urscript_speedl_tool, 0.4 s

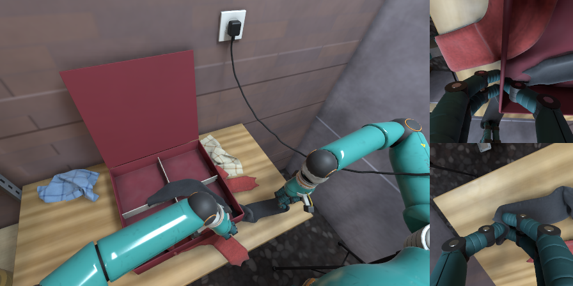R 296 650 312, -5 100 1, -99 -5 -11, 0, tips 0 -4 140, 12 8 145, -12 8 145. L 94 657 238, 37 91 19, -46 0 89, 0, tips 0 8 144, 12 -7 146, -12 -7 146. Base. Camera 1447, 6 75 65, 100 -8 0

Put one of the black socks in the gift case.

speedl(in_tool([-0.003, 0.081, -0.136, -0.29, -0.24, -0.01]), a=5) # right
rq_move(254) # right
set_thumb([0.000, 0.000, 0.000]) # right
set_index([0.000, 0.000, 0.000]) # right
set_middle([0.000, 0.000, 0.000]) # right
speedl(in_tool([0.000, 0.000, 0.000, 0.00, 0.00, 0.00]), a=5) # left
rq_move(254) # left
set_thumb([0.000, 0.000, 0.000]) # left
set_index([0.000, 0.000, 0.000]) # left
set_middle([0.000, 0.000, 0.000]) # left
set_base([0.000, 0.000, 0.000])
